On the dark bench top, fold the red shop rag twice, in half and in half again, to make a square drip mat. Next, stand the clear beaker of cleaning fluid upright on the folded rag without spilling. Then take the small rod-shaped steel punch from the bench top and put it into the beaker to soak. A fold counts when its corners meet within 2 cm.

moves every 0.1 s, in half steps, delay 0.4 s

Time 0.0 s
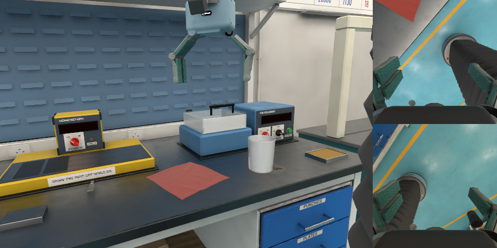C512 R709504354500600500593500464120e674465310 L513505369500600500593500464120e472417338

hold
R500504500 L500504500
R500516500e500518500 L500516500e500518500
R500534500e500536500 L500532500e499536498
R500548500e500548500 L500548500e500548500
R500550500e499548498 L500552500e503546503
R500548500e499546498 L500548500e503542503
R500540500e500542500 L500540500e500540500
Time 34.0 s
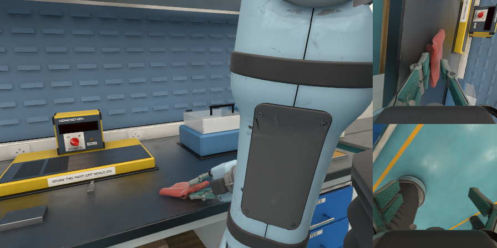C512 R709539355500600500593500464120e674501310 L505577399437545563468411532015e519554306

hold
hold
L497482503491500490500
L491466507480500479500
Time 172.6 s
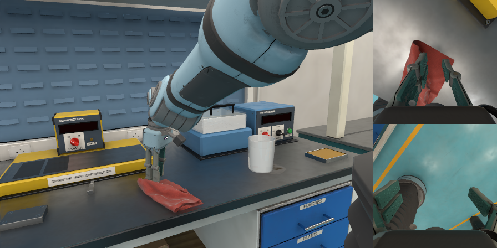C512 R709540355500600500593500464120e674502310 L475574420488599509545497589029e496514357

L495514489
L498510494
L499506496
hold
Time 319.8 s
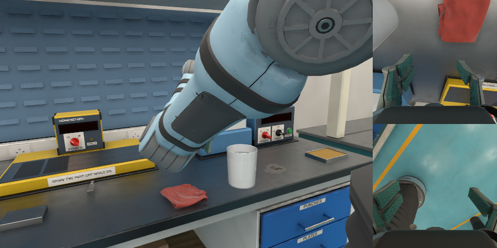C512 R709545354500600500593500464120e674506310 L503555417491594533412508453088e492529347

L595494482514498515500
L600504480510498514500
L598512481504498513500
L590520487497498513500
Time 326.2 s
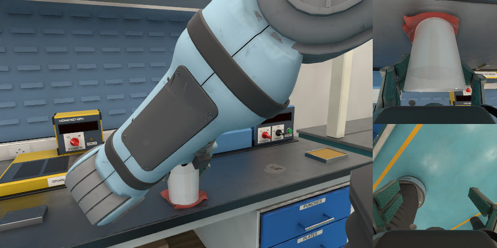C512 R709545355500600500593500464120e674506310 L495566399470577557412500453087e475534322

hold
hold
hold
L501496498500500500504
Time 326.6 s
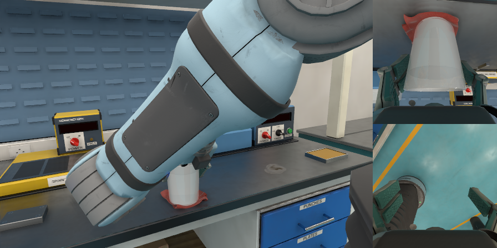C512 R709545354500600500593500464120e674506310 L495566400470577557412500453097e475535322

L508478485
L515460471
L517452464
L519452464
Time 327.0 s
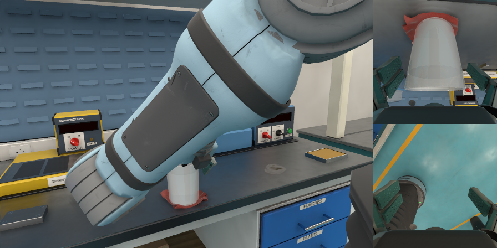C512 R709545354500600500593500464120e674506310 L496566399470577557412500453116e475534322

L519450464
L516454467
L509474481
L502492493
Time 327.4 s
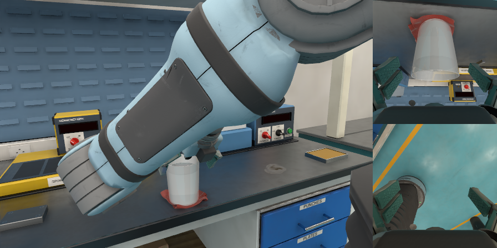C512 R709545354500600500593500464120e674506310 L498559394470576557412500453120e472531323

hold
L498500501
L497500503
L483500515503492495500
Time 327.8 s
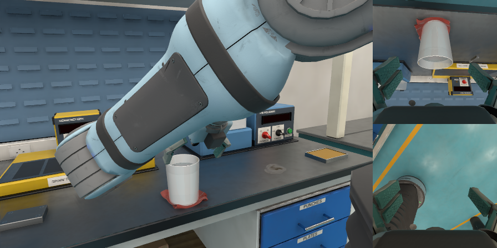C512 R709545354500600500593500464120e674506310 L502550387470576557412500453120e471528325

L470502527507482488500
L466504528510476485500
L468504526512472482500
L469502523514472482500
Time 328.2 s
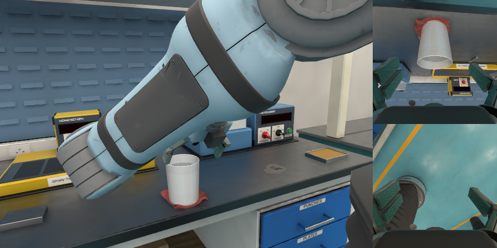C512 R709545354500600500593500464120e674506310 L502550388470577557412500453120e471527326

L467502524514470482500
L467504524511470480500
L465504524512472482500
L463504523512472482500
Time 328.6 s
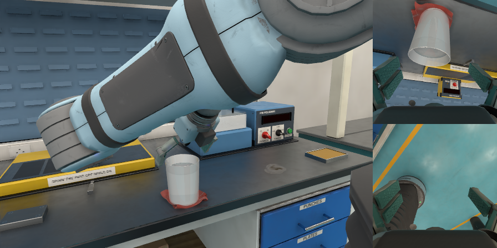C512 R709545354500600500593500464120e674506310 L495551393468576556422512439120e466518326

L461506523514470482500
L461506523514470482500
L463506523512472482494
L461506523512472482500
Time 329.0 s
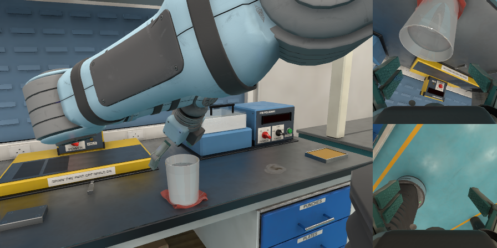C512 R709545354500600500593500464120e674506310 L487552399466576556440528425120e462509326

L459506524514470482489
L458508522514470482500
L458508522512470482492
L460508519512472482500
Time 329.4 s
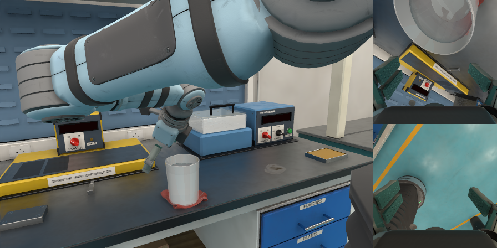C512 R709545354500600500593500464120e674506310 L479553404464576555462542417118e461503327

L460508519514472482492
L460508519514470482500
L459508518512470482493
L459510518512470482500
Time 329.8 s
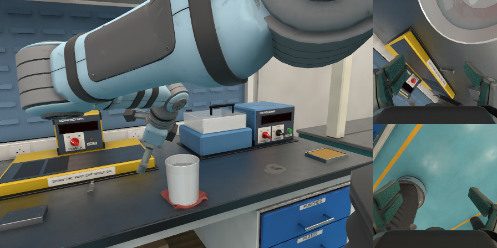C512 R709545354500600500593500464120e674506310 L470555409462576553488553416101e461503327

L459510516514470484492
L461508515514470484500
L462508513514470484493
L464508512514470484500
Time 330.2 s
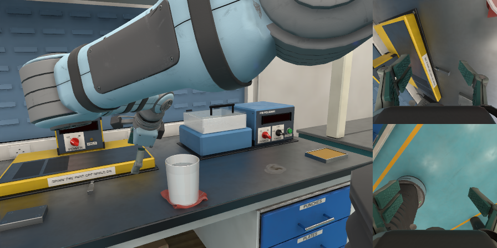C512 R709545354500600500593500464120e674506310 L461557413462577551514559421087e462506328

L465510510512470482493
L465510510512470482500
L465510510514470484493
L467508507514470484500
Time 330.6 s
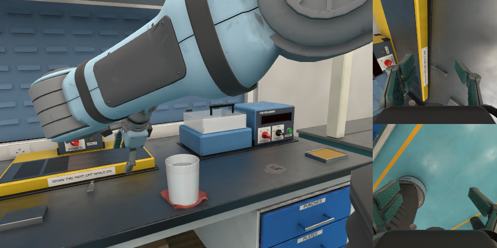C512 R709545354500600500593500464120e674506310 L452559416461578550539563433072e464510329

L470508504512470484492
L470508504512470484500
L472508504512470484493
L474508503514470482500
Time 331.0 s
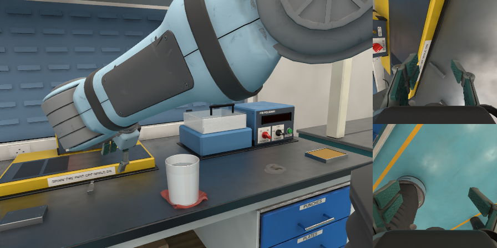C512 R709545354500600500593500464120e674506310 L444561419461579548561561449059e466513331

L475508501514470482493
L477508498512470482500
L479506498512470484497
L481506497512470484500
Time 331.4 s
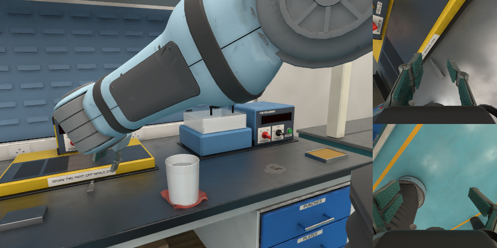C512 R709545354500600500593500464120e674506310 L438563420462580546578555470044e469515334

L484506494512470484500
L486506494512470482500
L488506493512472482500
L490508488512472484500
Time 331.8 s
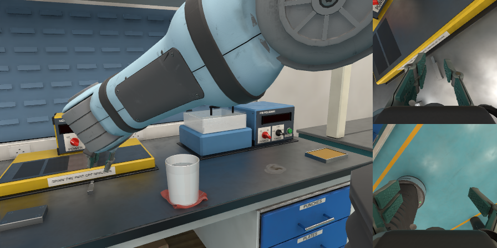C512 R709545354500600500593500464120e674506310 L433565420463581545589544493034e470515336

L489508484511474487500
L493504490506486490500
hold
hold
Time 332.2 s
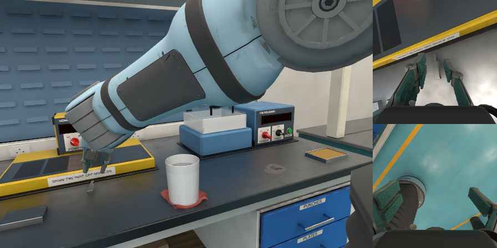C512 R709545354500600500593500464120e674506310 L429566418464583544593531517034e470515337

hold
L493518498500504500500
L487536497500508500500
L492542500501508502500
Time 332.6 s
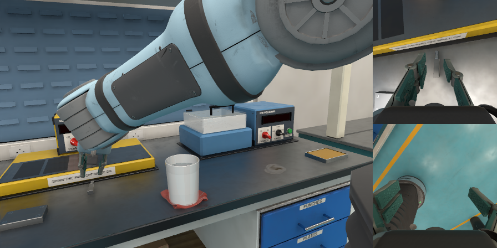C512 R709545354500600500593500464120e674506310 L428568416465583544593523530034e469514335

L498538501501504502497
L500528500
L500518500500498500492
L498512501
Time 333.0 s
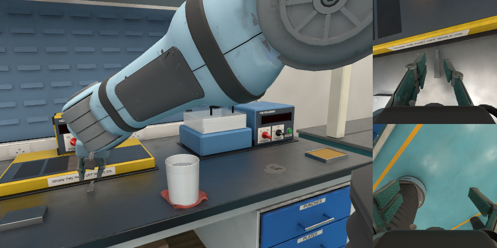C512 R709545354500600500593500464120e674506310 L427571416467583545593523527034e470515336

L499508502500500500495
L499504502
L500502500501500502480
hold
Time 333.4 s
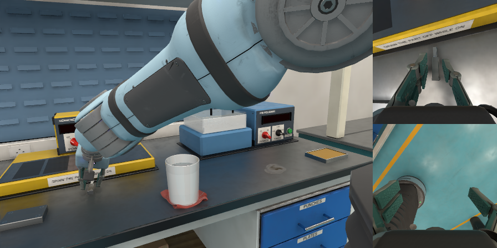C512 R709545354500600500593500464120e674506310 L426578416467583545594523526025e473518338

L499498498
hold
L500498500
L500496500
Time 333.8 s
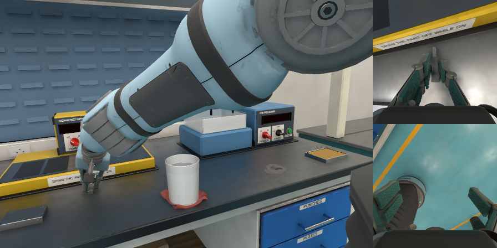C512 R709545354500600500593500464120e674506310 L426579417467583545594524526015e475518340

hold
L500498500
hold
hold
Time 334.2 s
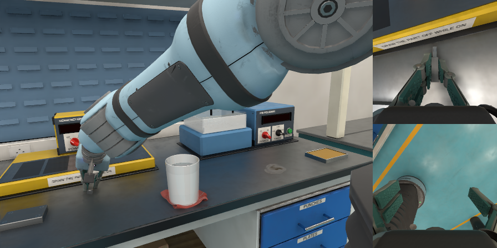C512 R709545354500600500593500464120e674506310 L426579416467583545594524526013e474518339

L500498500
R500492500e500492500 L500490500e501490502
R500476500e500478500 L500476500e501476502
R499462498e500462500 L499460498e500462500
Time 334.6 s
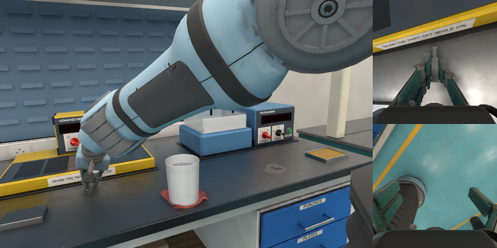C512 R709545354500600500593500464120e674506310 L426579416466583545594524526013e474518339

R501452498e500454500 L501450498e497454497
R501442498e501446502 L501442498e495450495
R500448500e501450502 L502446499e498452499
R500458500e500456500 L501456498e501456502
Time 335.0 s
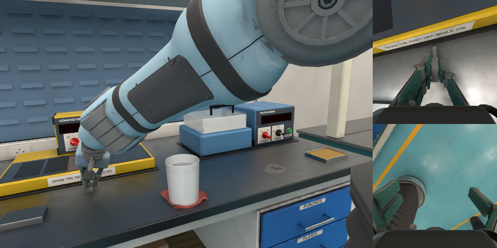C512 R709543355500600500593500464120e674504310 L426576417466583545594524526013e474516339

R500458500e500458500 L500458500e501456502
R500456500e500458500 L500456500e501456502
R502458499e500458500 L502458499e502456501
R501468498e499462498 L501468498e508458506
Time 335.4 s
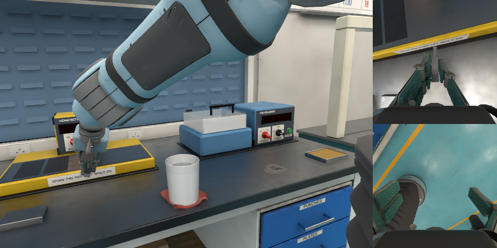C512 R709531354500600500593500464120e674493310 L426565417466583545594524526013e473505339

R499486498 L501484498
L500494500500500500500
hold
hold
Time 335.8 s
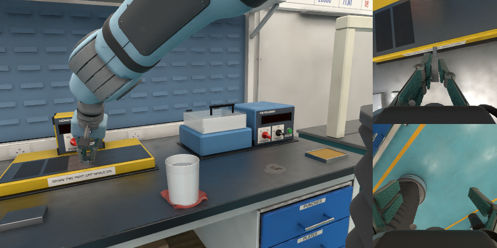C512 R709521355500600500593500464120e674483310 L426555417466583545594524526013e473496339

hold
L519468495500498500500
L547442489499496496500
R501498498 L571442480495498491500
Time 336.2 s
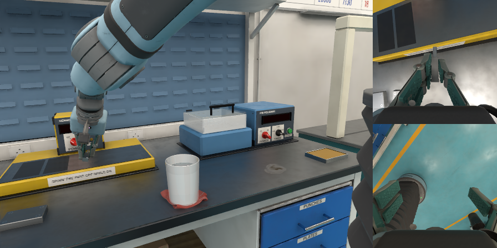C512 R709520354500600500593500464120e674481310 L426554416467583545594524526013e474493340

L581450478492500488500
L587458478488498487500
L589466477486498485500
L591470477486498485500
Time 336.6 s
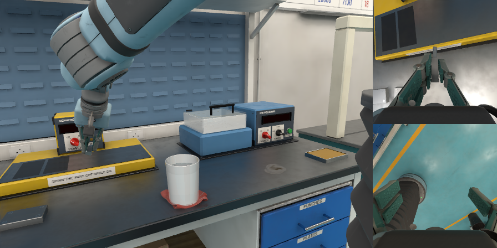C512 R709520355500600500593500464120e674481310 L431547416465583544593524528013e469491333

L595474476486498485500
L596478473483498484500
L594486474483498484500
L595492476481496483500
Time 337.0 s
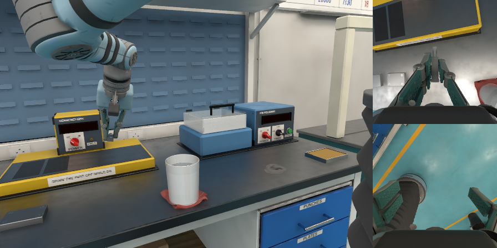C512 R709520354500600500593500464120e674481310 L449538411471588538594519528013e463482329

L597498475476496482500
L591508477474496480500
L583516479473496478500
L570524483474498480500
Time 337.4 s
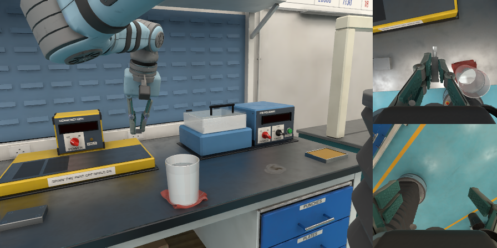C512 R709520354500600500593500464120e674481310 L469533406479594528595512528013e465485332

L554528485477498486500
L531518491487498491500
hold
L499500498
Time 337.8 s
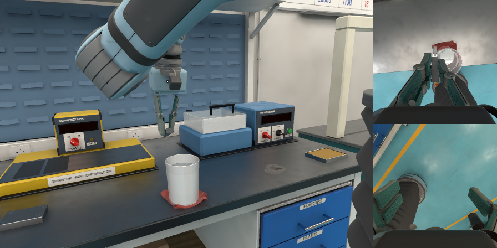C512 R709520355500600500593500464120e674481310 L489534401493599510595504530013e477497340

hold
L500500500
L500510500
L500522500
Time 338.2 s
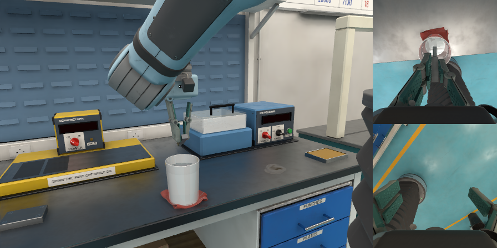C512 R709520355500600500593500464120e674481310 L496538399500600500595500531013e484501344

L500534500
L500542500
L500546500
L500546500
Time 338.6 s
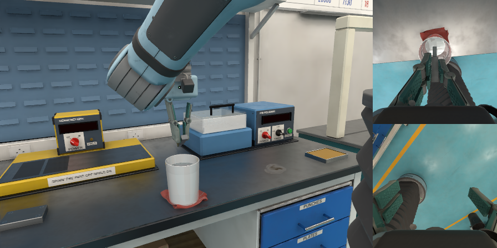C512 R709520354500600500593500464120e674481310 L496540399500600500595500531013e484501343

L500546500
L500546500
L500546500
L500544500
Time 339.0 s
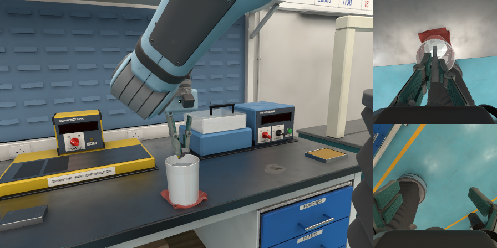C512 R709520354500600500593500464120e674481310 L496549399500600499595500531013e486505342

L499546498
L501542498
L500532500
L500522500502500499510
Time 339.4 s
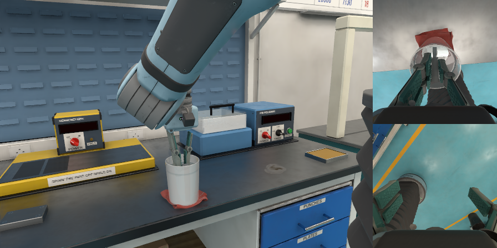C512 R709520354500600500593500464120e674481310 L496559399500600499595500531013e488508340

hold
hold
L500500500
hold
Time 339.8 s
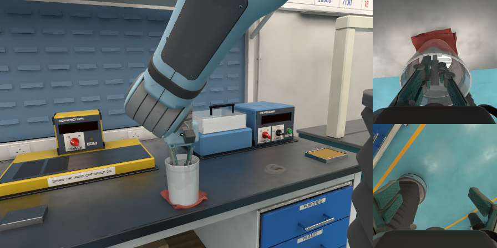C512 R709520354500600500593500464120e674481310 L496569399500600499595500531013e491511339

hold
hold
hold
L500476500
